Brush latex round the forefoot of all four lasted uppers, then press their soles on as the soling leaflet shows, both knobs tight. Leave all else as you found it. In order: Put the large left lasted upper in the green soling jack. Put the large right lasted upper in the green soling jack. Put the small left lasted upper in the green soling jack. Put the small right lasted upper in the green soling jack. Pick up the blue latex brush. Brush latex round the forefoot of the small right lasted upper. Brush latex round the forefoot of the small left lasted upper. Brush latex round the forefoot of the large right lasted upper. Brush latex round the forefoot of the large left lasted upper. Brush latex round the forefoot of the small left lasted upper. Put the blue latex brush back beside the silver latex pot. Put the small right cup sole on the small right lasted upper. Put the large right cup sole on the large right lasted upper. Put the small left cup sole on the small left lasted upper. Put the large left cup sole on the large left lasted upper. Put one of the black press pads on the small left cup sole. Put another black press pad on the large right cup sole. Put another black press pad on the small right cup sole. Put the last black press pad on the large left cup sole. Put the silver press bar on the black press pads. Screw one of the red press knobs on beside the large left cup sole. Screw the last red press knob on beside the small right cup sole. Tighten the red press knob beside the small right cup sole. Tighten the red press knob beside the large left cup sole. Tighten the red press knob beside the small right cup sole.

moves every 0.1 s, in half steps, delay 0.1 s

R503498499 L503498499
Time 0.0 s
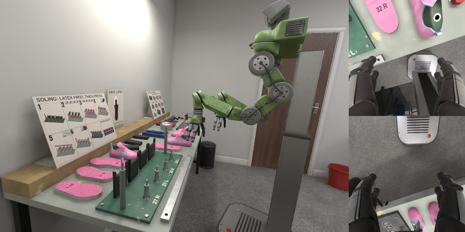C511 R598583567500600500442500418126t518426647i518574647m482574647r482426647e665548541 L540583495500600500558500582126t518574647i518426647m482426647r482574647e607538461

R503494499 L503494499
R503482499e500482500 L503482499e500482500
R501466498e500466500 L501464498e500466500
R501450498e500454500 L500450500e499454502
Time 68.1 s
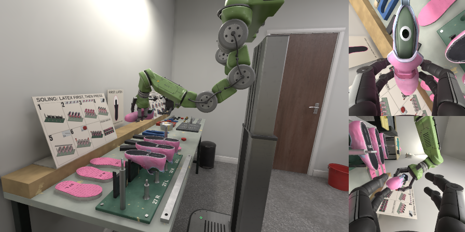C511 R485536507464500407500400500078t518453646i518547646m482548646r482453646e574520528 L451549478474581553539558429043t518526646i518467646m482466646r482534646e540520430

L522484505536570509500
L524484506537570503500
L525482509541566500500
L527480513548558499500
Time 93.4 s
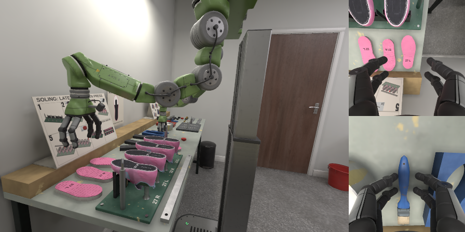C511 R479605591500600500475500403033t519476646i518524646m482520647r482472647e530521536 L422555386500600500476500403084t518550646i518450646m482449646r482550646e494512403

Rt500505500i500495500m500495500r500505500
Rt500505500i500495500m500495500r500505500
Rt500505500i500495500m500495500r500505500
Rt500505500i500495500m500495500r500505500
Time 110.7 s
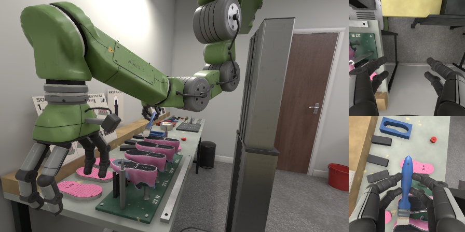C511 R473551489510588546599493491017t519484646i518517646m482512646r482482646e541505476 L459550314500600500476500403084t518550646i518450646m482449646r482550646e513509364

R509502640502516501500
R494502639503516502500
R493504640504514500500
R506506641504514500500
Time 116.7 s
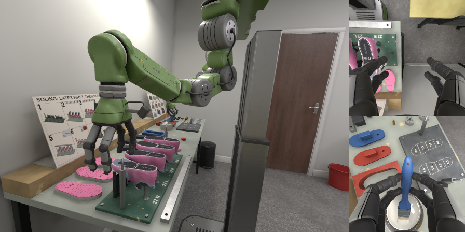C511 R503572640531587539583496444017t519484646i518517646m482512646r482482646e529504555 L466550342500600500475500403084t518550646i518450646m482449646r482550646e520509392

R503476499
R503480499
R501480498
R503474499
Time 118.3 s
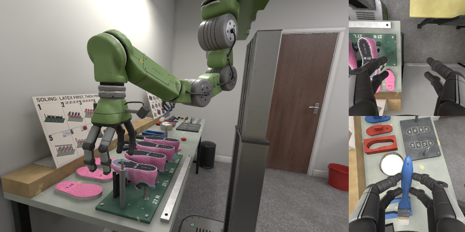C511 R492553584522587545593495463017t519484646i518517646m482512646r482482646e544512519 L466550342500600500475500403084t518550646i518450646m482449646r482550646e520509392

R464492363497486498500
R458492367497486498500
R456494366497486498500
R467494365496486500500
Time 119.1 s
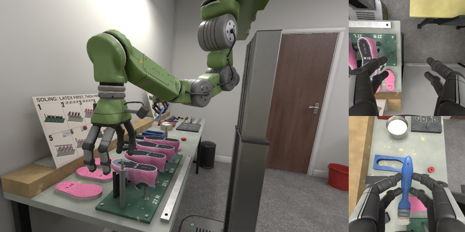C511 R481549528513587548598495482017t519484646i518517646m482512646r482482646e548506505 L466550342500600500475500403084t518550646i518450646m482449646r482550646e520509392

R476492363497486498500
R464494363497486498500
R459494363497486498500
R468492361496486500500
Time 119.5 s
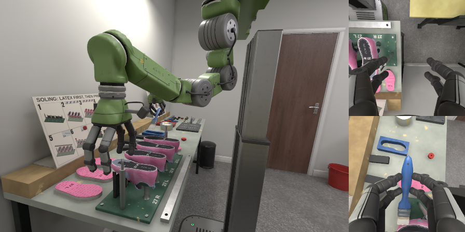C511 R474548500510587548599493493017t519484646i518517646m482512646r482482646e540500497 L466550342500600500475500403084t518550646i518450646m482449646r482550646e520509392

R479490360496486500500
R492490358497484501500
R495490357497484501500
R489490359496484500500
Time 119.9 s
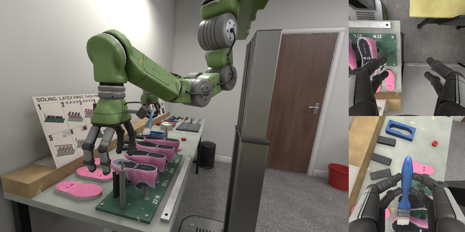C511 R470546472505587549600493504017t519484646i518517646m482512646r482482646e532494484 L466550342500600500475500403084t518550646i518450646m482449646r482550646e520509392

R483490362496486500500
R479492369497486501500e455480416 Le498498499
R481492382497486501500
R487492408497490501500
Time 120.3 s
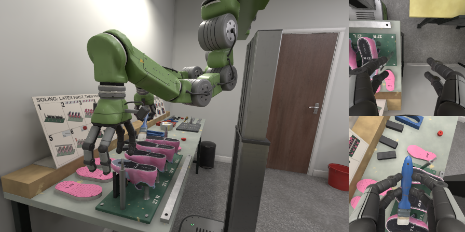C511 R466545445501587549599492513017t519484646i518517646m482512646r482482646e523488467 L466550342500600500475500403084t518550646i518450646m482449646r482550646e521509392

R492492436496492503500
R499496470
R501498489497498501500
hold
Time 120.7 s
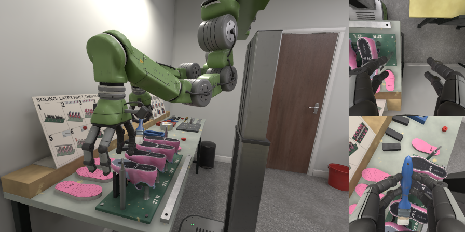C511 R464544436499588548598492517017t519484646i518517646m482512646r482482646e520486461 L466550342500600500475500403084t518550646i518450646m482449646r482550646e521508392

R502498501497500501500
R503500502
hold
hold
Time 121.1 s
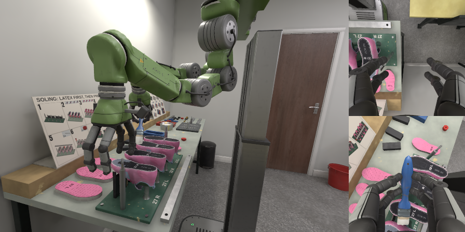C511 R464544437499588547598493517017t519484646i518517646m482512646r482482646e520486461 L466550342500600500475500403084t518550646i518450646m482449646r482550646e521508392

Rm500463476r500536480
hold
R504498505
R506498506
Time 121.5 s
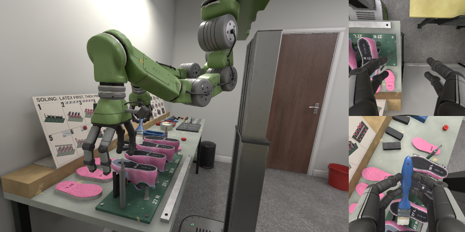C511 R464544437499588547598493517017t519484646i518517646m482512646r482482646e520486462 L466550342500600500475500403084t518550646i518450646m482449646r482550646e521508392

hold
hold
hold
R507528504501500498500
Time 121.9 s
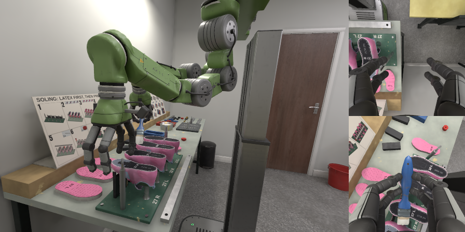C511 R465544437499588547598493517017t519484646i518517646m482512646r482482646e521487462 L466550342500600500475500403084t518550646i518450646m482449646r482550646e521508392

R511558504501498498500
R518568501
R519554499
R507534499
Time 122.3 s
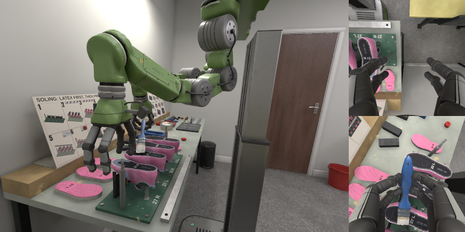C511 R467556437499588548598491518017t519484646i518517646m482512646r482482646e522493462 L466550342500600500475500403084t518550646i518450646m482449646r482550646e521508392

R492518502
R482504504
R481500505
R481500505
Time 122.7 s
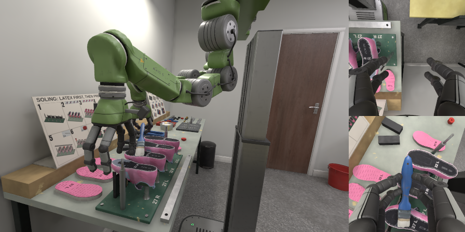C511 R464558437499588547598491518017t518484646i518517646m482512646r482482645e520494461 L466550342500600500475500403084t518550646i518450646m482449646r482550646e521508392

R482500504
R482500504
R483498506
R482498508
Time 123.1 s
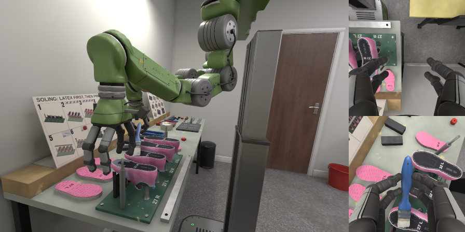C511 R460558437499588547598491518017t518484646i518517646m482512646r482482645e517493460 L466550342500600500475500403084t518550646i518450646m482449646r482550646e521508392

R482498508
R483498509
R484498512
R489500517
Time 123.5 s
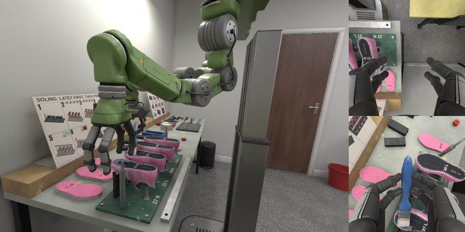C511 R456558439499588547598491518017t518484646i518517646m482512646r482482645e514492460 L466550342500600500475500403084t518550646i518450646m482449646r482550646e521508392

R490498517
R496500519
R500498521
R506498522
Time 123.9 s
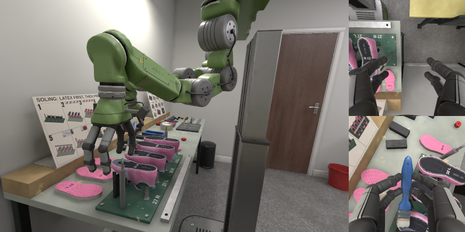C511 R454558442499588547598492518017t518484646i518517646m482512646r482482645e514493462 L466550342500600500475500403084t518550646i518450646m482449646r482550646e521508392

R512500520
R515500518
R516500516
R520498513
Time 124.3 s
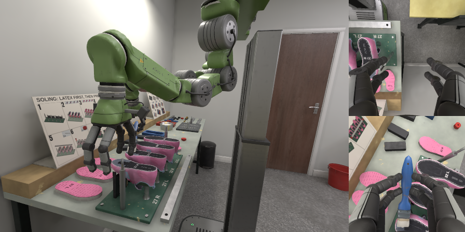C511 R456558445499588547598492518017t518484646i518517646m482512646r482482645e516495465 L466550342500600500475500403084t518550646i518450646m482449646r482550646e521508392

R522500510
R524500506
R527500506
R529498502
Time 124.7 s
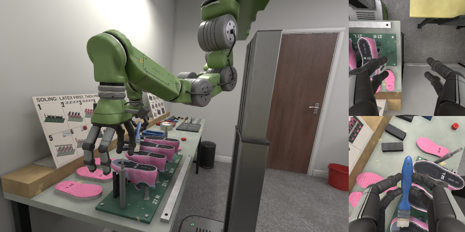C511 R460558447499588547598492518017t518484646i518517646m482512646r482482645e520497468 L466550342500600500475500403084t518550646i518450646m482449646r482550646e521508392

R530500500
R529500498
R528500495e513506498
R528500495e513504498
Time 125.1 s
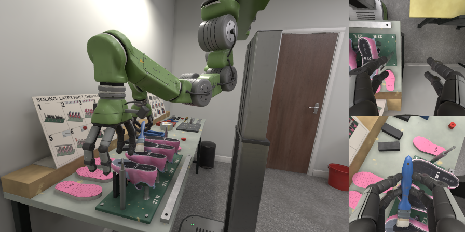C511 R465558446499588547598492518017t518484646i518517646m482512646r482482645e524499469 L466550342500600500475500403084t518550646i518450646m482449646r482550646e521508392

R526498494e511500497
R520488497e506494497
R510476499
R499466502
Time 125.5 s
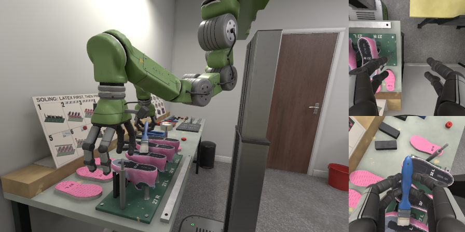C511 R469556445499588547598492518017t518484646i518517646m482512646r482482645e526498469 L466550342500600500475500403084t518550646i518450646m482449646r482550646e521508392

R492460502
R493470505
R498486503
hold
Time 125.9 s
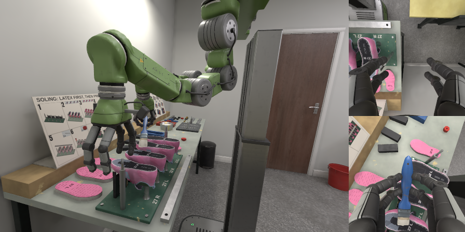C511 R467551445499588547598492518017t518484646i518517646m482512646r482482645e525495468 L466550342500600500475500403084t518550646i518450646m482449646r482550646e521508392

hold
R508498534500504500500
R516498571500508500500
R521500606500512500500
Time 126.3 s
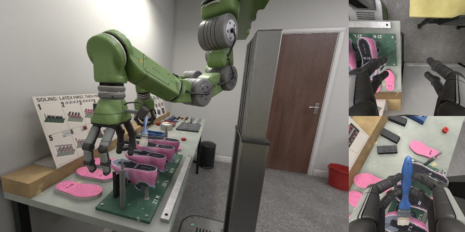C511 R468551451500588547598492515017t518484646i518517646m482512646r482482645e527496473 L466550341500600500475500403084t518550646i518450646m482449646r482550646e521508392

R526498626502514501500
R528498639502516501500
R527498641502516501500
R526498643503516499500e545504566 Le498502499
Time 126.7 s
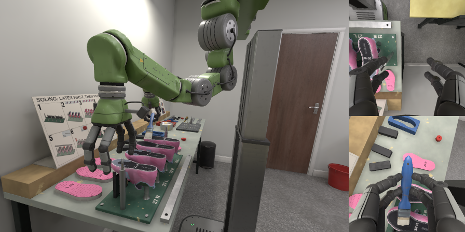C511 R473550478504588547600493505017t518484646i518517646m482512646r482482645e537500489 L466550342500600500475500403084t518550646i518450646m482449646r482550646e521508392

R527498641503516499500e543512558
R527500641503518499500e542526553 Le498502499
R529502642504518500500
R528500644504516500500
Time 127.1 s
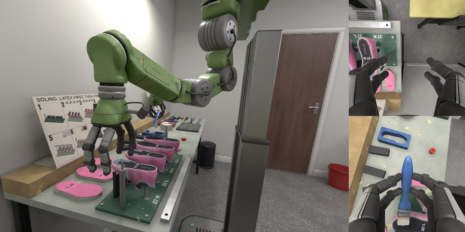C511 R478550506509588547600493493017t518484646i518517646m482512646r482482645e546504500 L466550342500600500475500403084t518550646i518450646m482449646r482550646e520508392

R527504645503516499500
R516506644503516499500
R507506644504516500500
R503504643503514502500
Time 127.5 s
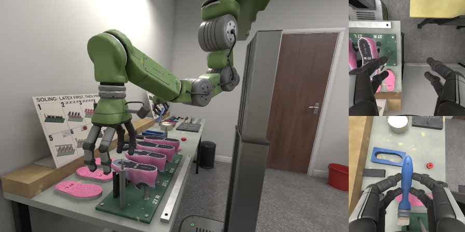C511 R482552535515588546598492482017t518484646i518517646m482512646r482482645e548510506 L466550342500600500475500403084t518550646i518450646m482449646r482550646e520508392

R510502643503514502500
R525502640503514502500
R542504638503516502500
R549504637503516502500
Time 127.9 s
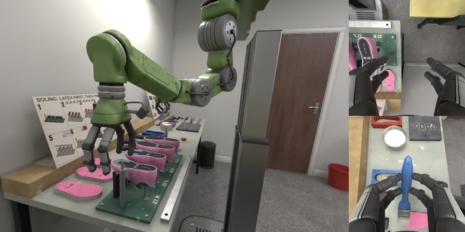C511 R486553564520587545596493471017t518484646i518517646m482512646r482482645e545513513 L466550342500600500475500403084t518550646i518450646m482449646r482550646e520508392

R549504637503514502500
R542504638504514500500
R534504640504516500500
R529504642502516501500
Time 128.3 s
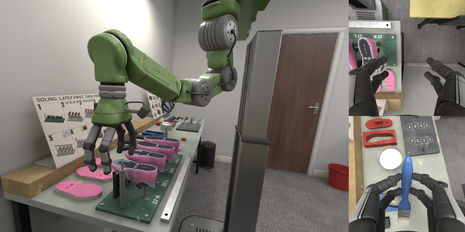C511 R494554591525587543592493461017t518484646i518517646m482512646r482482645e541514522 L466550342500600500475500403084t518550646i518450646m482449646r482550646e520508392

R528504644502514501500
R527504641503514502500
R528504639503514502500
R527502632503514502500
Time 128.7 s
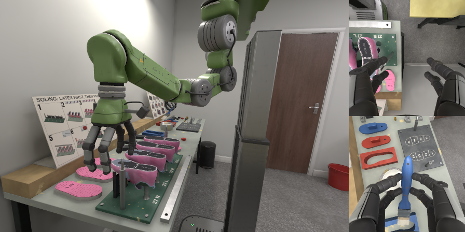C511 R499556620529587540587493451017t518484646i518517646m482512646r482482645e534510539 L466550342500600500475500403084t518550646i518450646m482449646r482550646e520508392

R525500619504512500500
R520500591504510500500
R512498564503506502500
R507498533
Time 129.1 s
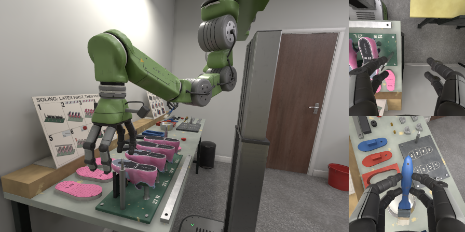C511 R503556640533587538583493444017t518484646i518517646m482512646r482482645e529502554 L466550342500600500475500403084t518550646i518450646m482449646r482550646e520508392

R503496511
hold
Rt500529484i500461476m500463477r500535482
R503498499502500501500
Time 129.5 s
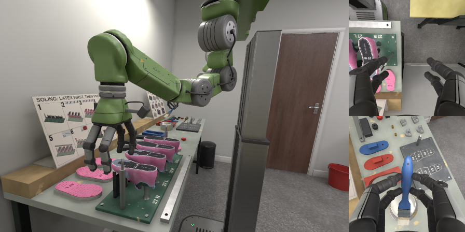C511 R503556641532586539583494444017t519484646i518517646m482512646r482482645e529502555 L466550342500600500475500403084t518550646i518450646m482449646r482550646e521508392

hold
R500512500
R501534498
R501558498
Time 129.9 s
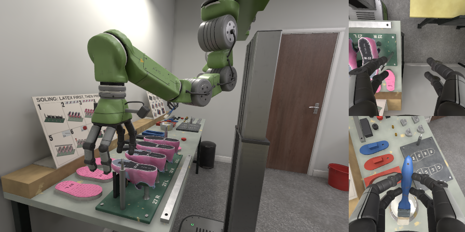C511 R503559641532586539583495444017t519484646i518517646m482512646r482482646e529502555 L466550342500600500475500403084t518550646i518450646m482449646r482550646e520508392

R503576499
R503580499
R503574499501500503500
R501560498
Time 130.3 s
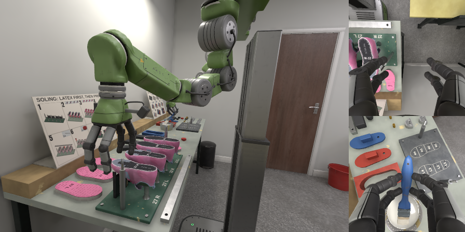C511 R503575641532586539583495444017t519484646i518517646m482512646r482482646e528505556 L466550342500600500475500403084t518550646i518450646m482449646r482550646e520508392

R501546498
R501528498
hold
R501486498500500500500
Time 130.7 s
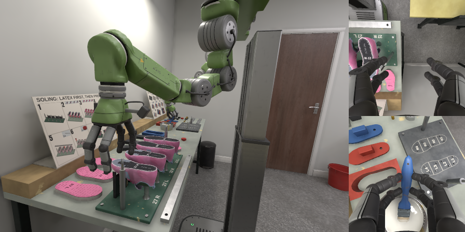C511 R503582641532586539583495444017t519484646i518517646m482512646r482482646e528505557 L466550342500600500475500403084t518550646i518450646m482449646r482550646e521508392

R503458499
R503444499
R504450497
R502464497
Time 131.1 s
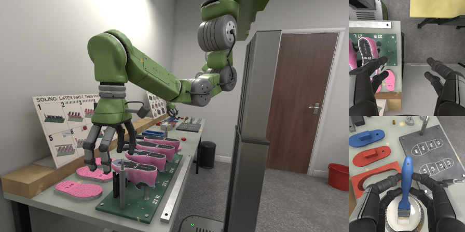C511 R503573642531586539583496444017t519484646i518517646m482512646r482482646e529505556 L466550342500600500475500403084t518550646i518450646m482449646r482550646e521508392

R501474498
R500478500
R503480499
R503476499
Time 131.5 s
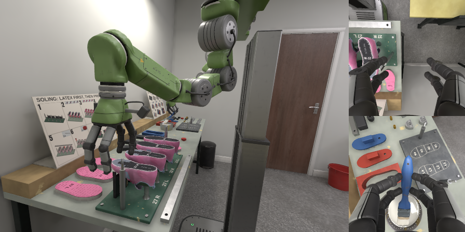C511 R503569641532586539583495444017t519484646i518517646m482512646r482482646e529504555 L466550342500600500475500403084t518550646i518450646m482449646r482550646e520508392

R503468499
R500454488
R496440470500498500500
R490444435498492499500e514520450
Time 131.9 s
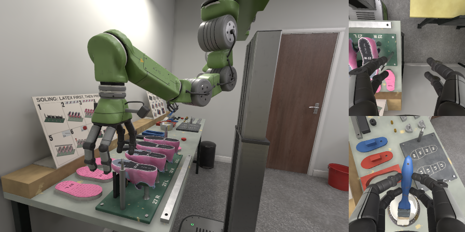C511 R503560639531586540583496444017t519484646i518517646m482512646r482482646e530504553 L466550342500600500475500403084t518550646i518450646m482449646r482550646e521508392

R483466395498486499500e522540423
R479488365498484499500e530550405
R476494354498484499500e533538404 Le498500499
R476494354497484498500
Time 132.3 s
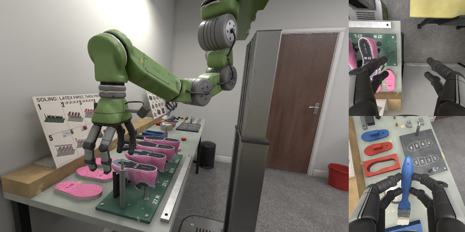C511 R498555615526586543589496454017t519484646i518517646m482512646r482482646e536512535 L466550342500600500475500403084t518550646i518450646m482449646r482550646e521508392

R477496357497484498500
R475498356497484498500
R473498359497482498500
R465496361497482498500
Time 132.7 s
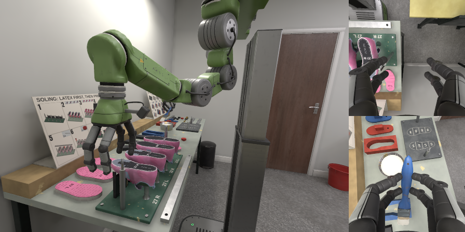C511 R493554586522587545594495465017t519484646i518517646m482512646r482482646e544515519 L466550342500600500475500403084t518550646i518450646m482449646r482550646e520508392

R455496363497484498500
R450496364496484500500
R452496364496484500500
R468498361497484498500
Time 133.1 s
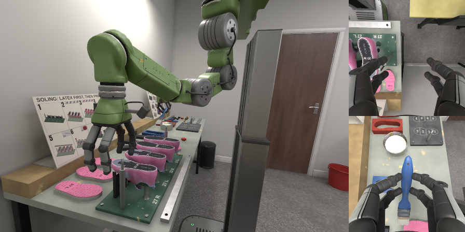C511 R483553558516587547597494477017t519484646i518517646m482512646r482482646e546514511 L466550342500600500475500403084t518550646i518450646m482449646r482550646e520508392

R490498357497484498500
R504496358496484500500
R506496357496482500500
R497496357497482498500
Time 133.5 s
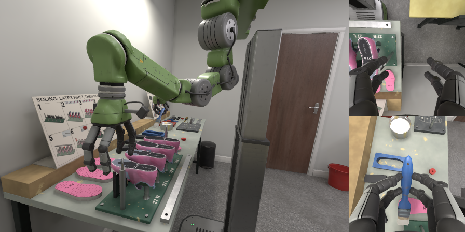C511 R481552529511587548599494489017t519484646i518517646m482512646r482482646e550510505 L466550342500600500475500403084t518550646i518450646m482449646r482550646e520508392

R486496357497484498500
R476496358497484498500
R474498357497482498500
R477498357497482498500
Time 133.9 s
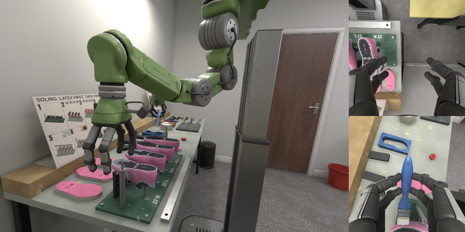C511 R477551500506587549600493501017t519484646i518517646m482512646r482482646e545504498 L466550342500600500475500403084t518550646i518450646m482449646r482550646e520508392

R480496356496482500500
R480496359497484501500
R483498362497484501500
R494512391496486500500
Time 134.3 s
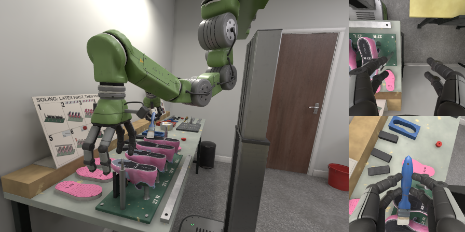C511 R472551471501587549599492513017t519484646i518517646m482512646r482482646e535499485 L466550342500600500475500403084t518550646i518450646m482449646r482550646e521508392

R513534436
R518544476
R505532498
R491516504
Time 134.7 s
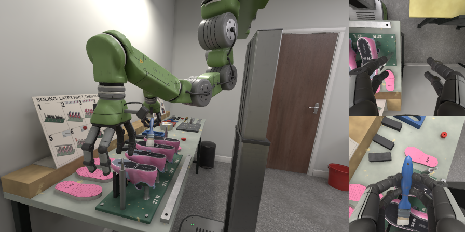C511 R473557463499588547598492517017t519484646i518517646m482512646r482482646e534501481 L466550342500600500475500403084t518550646i518450646m482449646r482550646e521508392

R483506506
R479502504
R479500504
R481500505
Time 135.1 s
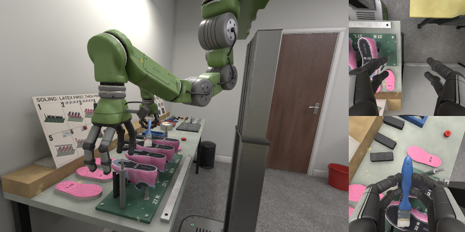C511 R469558463499588547598492517017t519484646i518517646m482512646r482482646e531501481 L466550342500600500475500403084t518550646i518450646m482449646r482550646e520508392

R482500508
R483500511502500501500
R484498512
R485498510
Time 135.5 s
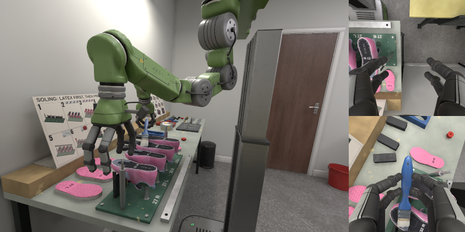C511 R465558465499588547598492517017t519484646i518517646m482512646r482482646e528501480 L466550342500600500475500403084t518550646i518450646m482449646r482550646e521508392

R485500510
R484500512
R487500516
R489498517
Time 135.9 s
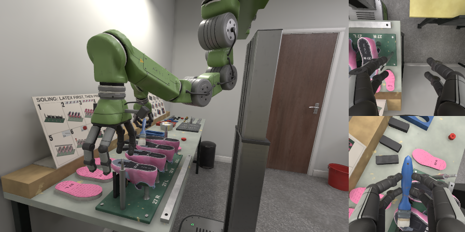C511 R461558467499588547598492517017t519484646i518517646m482512646r482482646e526501480 L466550342500600500475500403084t518550646i518450646m482449646r482550646e521508392

R492498518
R496498520
R499500522
R502500522
